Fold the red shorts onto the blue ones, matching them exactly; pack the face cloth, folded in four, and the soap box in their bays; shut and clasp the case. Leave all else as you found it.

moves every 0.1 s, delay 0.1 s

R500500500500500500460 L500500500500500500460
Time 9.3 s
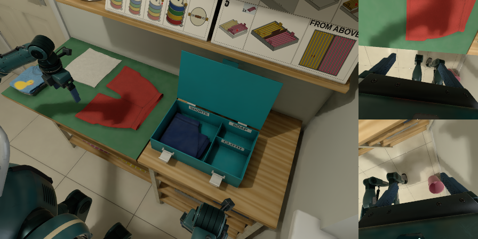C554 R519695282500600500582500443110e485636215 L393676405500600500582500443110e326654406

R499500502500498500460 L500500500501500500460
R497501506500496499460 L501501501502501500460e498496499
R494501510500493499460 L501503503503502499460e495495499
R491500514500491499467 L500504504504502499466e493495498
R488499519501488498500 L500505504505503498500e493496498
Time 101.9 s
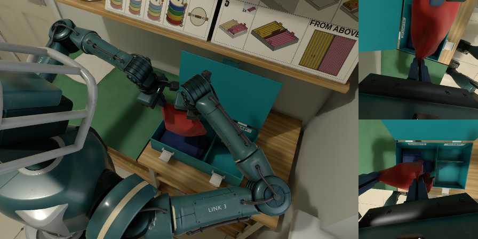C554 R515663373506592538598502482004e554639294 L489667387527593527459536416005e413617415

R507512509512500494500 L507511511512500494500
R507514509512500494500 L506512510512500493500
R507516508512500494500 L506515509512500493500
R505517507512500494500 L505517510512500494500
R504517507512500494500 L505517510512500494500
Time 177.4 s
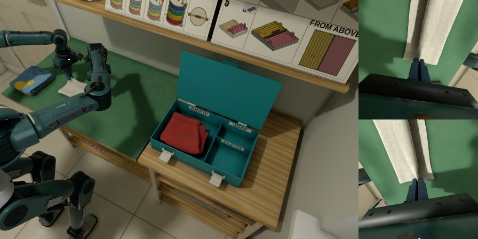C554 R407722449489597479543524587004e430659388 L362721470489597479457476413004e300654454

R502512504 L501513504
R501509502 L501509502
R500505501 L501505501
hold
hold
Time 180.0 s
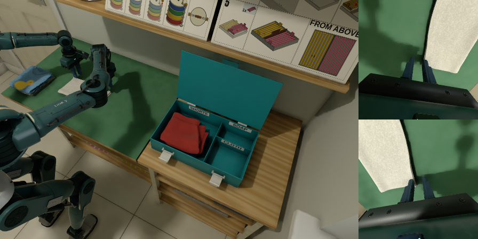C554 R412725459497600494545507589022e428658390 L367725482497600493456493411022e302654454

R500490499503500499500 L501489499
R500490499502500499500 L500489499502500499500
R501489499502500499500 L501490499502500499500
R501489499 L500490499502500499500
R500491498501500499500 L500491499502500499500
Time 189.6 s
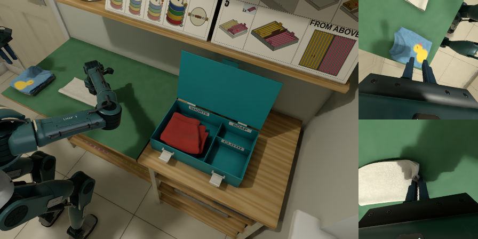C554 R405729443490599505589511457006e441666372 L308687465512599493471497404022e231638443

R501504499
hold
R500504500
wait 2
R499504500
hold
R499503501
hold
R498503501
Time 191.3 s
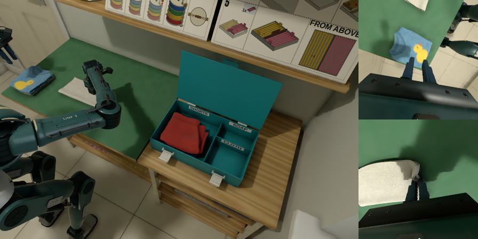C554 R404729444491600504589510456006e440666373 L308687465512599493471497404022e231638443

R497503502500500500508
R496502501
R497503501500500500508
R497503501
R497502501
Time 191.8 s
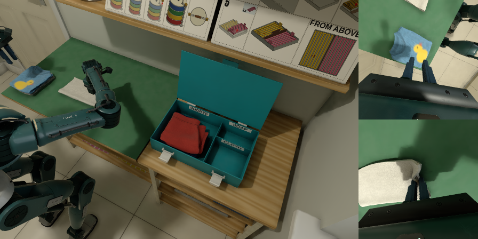C554 R403729444492600504589509456007e440666374 L308687465512599493471497404022e231638443

R497503501
R497503501
hold
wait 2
R498503501500500501490
hold
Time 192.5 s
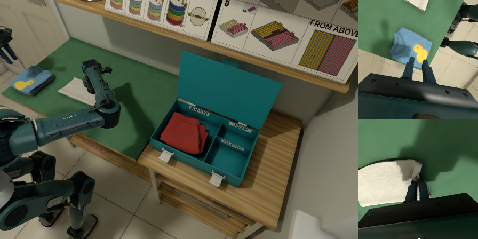C554 R403729444491600504589510456006e440666374 L308687465512599493471497404022e231638443

hold
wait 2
R498498501
R496495502
R495492502
R495487502
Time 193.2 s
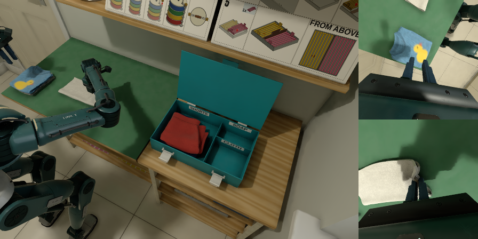C554 R402727445491600504589510456006e440665375 L308688465512599493471497404022e231638443

R494483502
R494481503
R493480503500499500500
R491480504
R489482506500500499500
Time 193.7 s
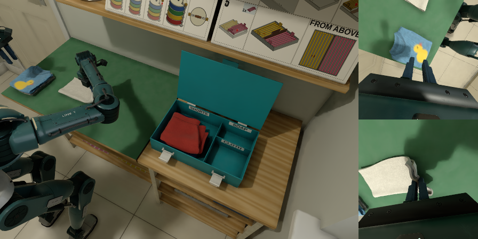C554 R399718446491599505589510456006e439662377 L308687465512599493471497404022e231638443

R487484508499500498500
R485486508499500498500
R484488508499500498500
R483491508499500497500
R481494509498500497500
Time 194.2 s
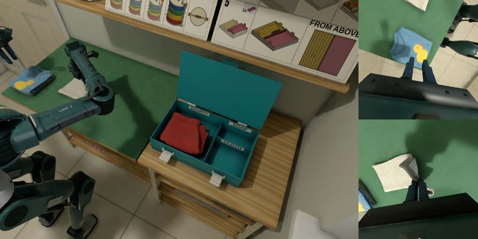C554 R390710450495600503590506456006e433658385 L308687465512599493471497404022e231638443

R481495509498500497500
R481495509499500497500e483492517
R482497509499500496500
R482500509498500496500
R481503509498500496500
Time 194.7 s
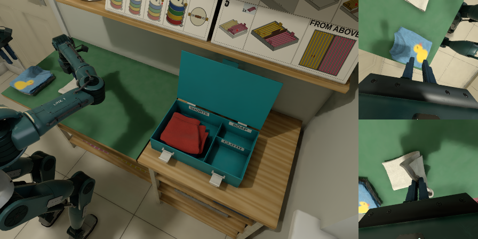C554 R380708455501600500590499456006e423655394 L308688465512599493471497404022e231638443

R481505509498500496500
R481506510498500496500
R482506510498500496500
R482508509498500495500
R483511508499500495500
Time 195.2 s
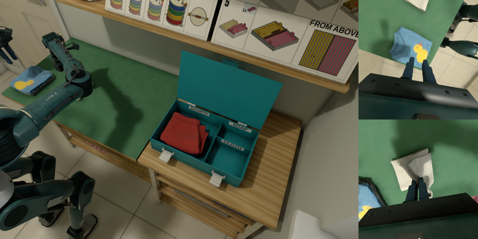C554 R371711460507600496589492456006e413655400 L308688465512599493471497404022e231638443

R485513508499500496500
R486513508498500496500
R487515507498499497500
R488517506499499497500
R491517504
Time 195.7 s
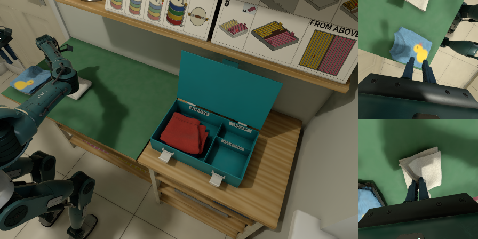C554 R363719464515599493589484457006e396658405 L308688465512599493471497404022e231638443

R493514503500500499500
R496511502
R497508502
hold
R500502500
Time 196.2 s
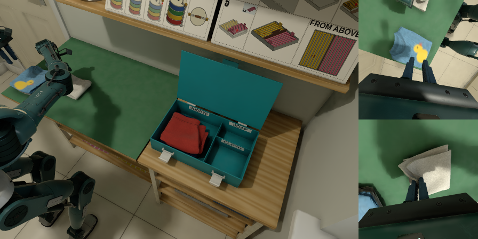C554 R360725465515599493589483457006e391660405 L308688465512599493471497404022e231638443

hold
hold
R499499500499501500517
R498499501
R498499502
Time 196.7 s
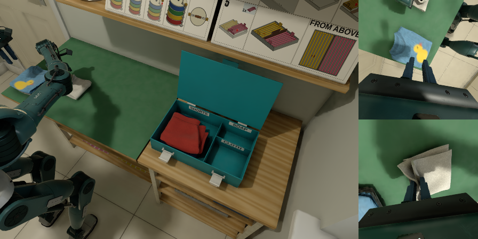C554 R360725465515599492588483456020e390660405 L308688465512599493471497404022e231638443

R498499502500500499500
hold
R500500500
hold
hold
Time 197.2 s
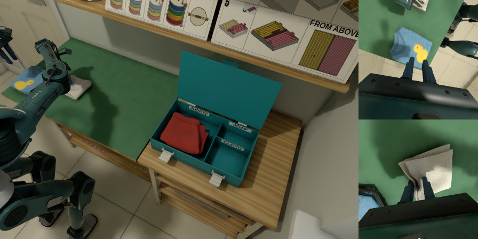C554 R360724465516598492588482456023e389660406 L308688465512599493471497404022e231638443

hold
R498500501500500501500
R496500502501500502500
R494501502502500503500
R492501503502500504500
R490500504502500505500
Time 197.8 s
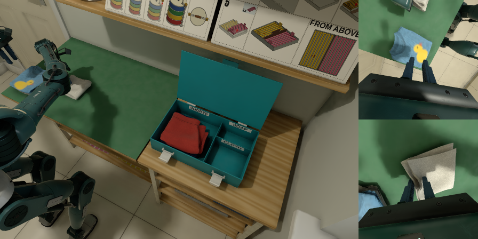C554 R357725466512599494589486456023e389660406 L308688465512599493471497404022e231638443

R489499505503500506500
R489499505503500506500
R489498505503500506500
R490496504502500505500
R493495503502500503500e501495501
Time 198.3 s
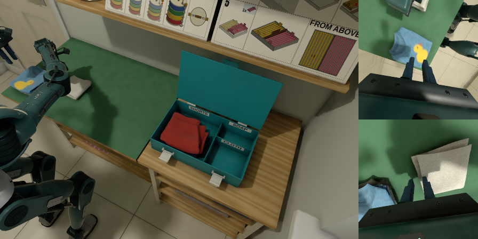C554 R352724469502600498590498456023e389661405 L308688465512599493471497404022e231638443

R497493502501500501500e501493502
R501491500499500499500
R503490499499500498500
R503489499499500498500
R503489498499500498500
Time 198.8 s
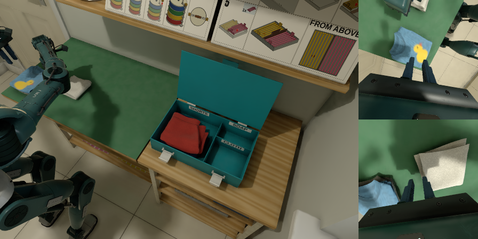C554 R352719469503600498589497456023e390657406 L308688465512599493471497404022e231638443

R503490498499500498500
R502491498499500498500
R502492498
R501494499499500499500
R501496500
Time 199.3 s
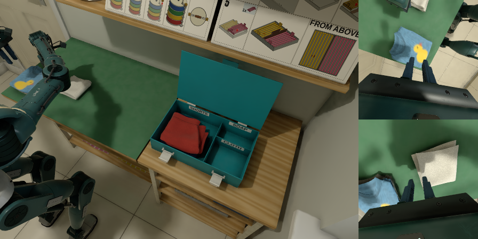C554 R353714468506600497589493456023e390655406 L308688465512599493471497404022e231638443

R500498500
hold
hold
hold
R502502499500500499520
R503505499499500498500
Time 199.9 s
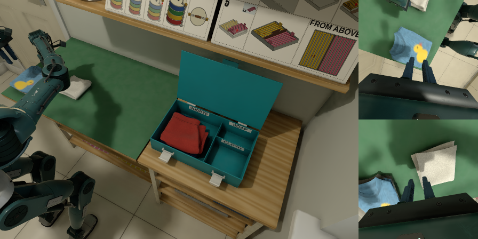C554 R353714468507600496589493456023e390655407 L308688465512599493471497404022e231638443

R505508498498500496500
R506509497498500495500
R506512497498500496500
R505515498499500496500
R503515499
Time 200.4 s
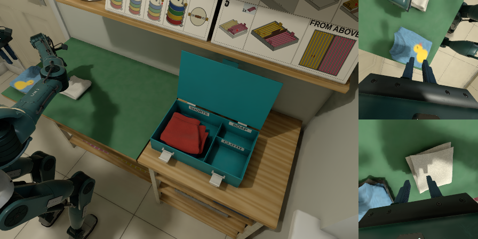C554 R356720467514599493588485456043e387657406 L308688465512599493471497404022e231638443

R501512499
R501509500
R500507500
R500504500
hold
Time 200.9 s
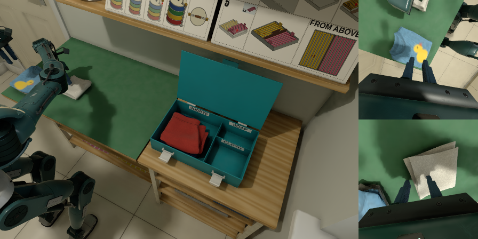C554 R356724466515599493588484456043e386659406 L308688465512599493471497404022e231638443

hold
hold
R500501500499500500500
R500503500
R500504500
R501503500
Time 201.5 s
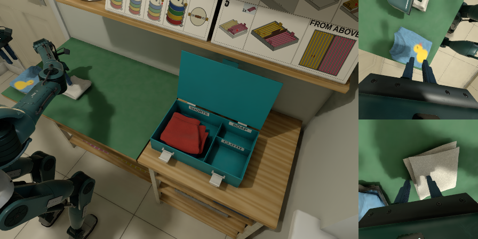C554 R357725466515599492588484456043e386659406 L308688465512599493471497404022e231638443

R500503500
R500503499
R500504499
R501503500
R501503500
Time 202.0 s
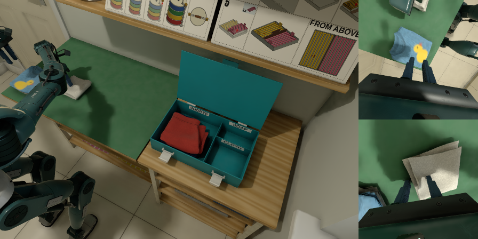C554 R357727466515599493588484456043e385660406 L308688465512599493471497404022e231638443

R500503500
R501504500
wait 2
R501502500
R501503499
hold
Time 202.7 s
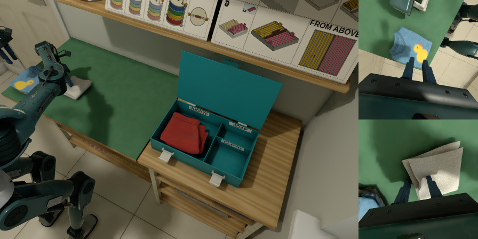C554 R357728466515599493588484456042e385661406 L308688465512599493471497404022e231638443

hold
hold
R501502500500500500497
hold
R501502499500500500497
hold
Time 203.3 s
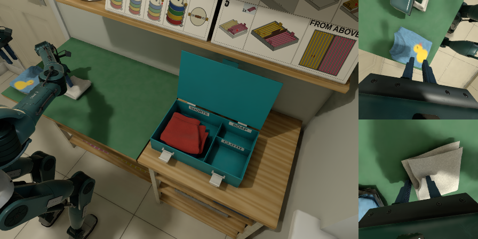C554 R357728466515599493588483456037e385661405 L308687465512599493471497404022e231638443

R500502500500500501497
hold
R499502500500500501497
R499503500
R498503501501500501497
